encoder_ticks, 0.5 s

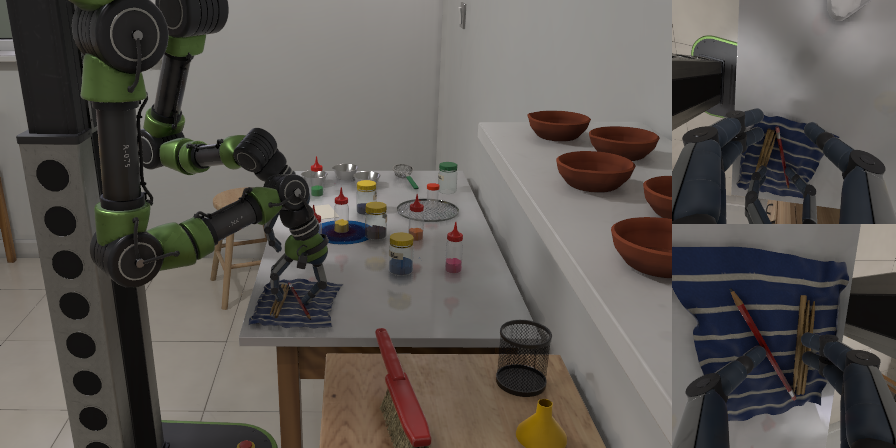R joints -43 -11 114 -14 -83 -143, 313 -12 27, -27 -2 -96, -96 -8 27, 39, tips 0 -29 146, 12 27 147, -12 27 147. L joints -35 -32 136 -27 -75 -136, 292 131 86, 0 0 -100, 99 16 0, 44, tips 0 31 145, 12 -30 146, -12 -30 146. Torso joints 618. Base. Camera 507 -1347 728, -7 93 -37, 100 7 -1
1564,1919,3342,1884,1105,423,39,0,-29,146,12,27,147,-12,27,147,1647,1683,3600,1735,1193,506,44,0,31,145,12,-30,146,-12,-30,146,618,0,0,2048

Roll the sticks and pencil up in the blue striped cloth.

1543,1901,3357,1876,1097,442,39,0,-29,146,12,27,147,-12,27,147,1647,1683,3600,1735,1193,506,44,0,31,145,12,-30,147,-12,-30,147,618,0,0,2048
